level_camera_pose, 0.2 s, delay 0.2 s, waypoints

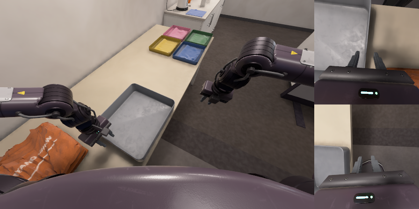R 239 440 329, -1 97 26, 93 11 -36, 26. L -231 525 165, 15 98 -8, -49 1 -87, 43. Base. Head 0 55. Camera 653, 0 82 57, 100 0 0
R560610332499597526593511464026 L442631291515598492451501413043 B500500500 E500500

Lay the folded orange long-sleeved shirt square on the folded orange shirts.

R560610332498597526593511465026 L442632291 E501500
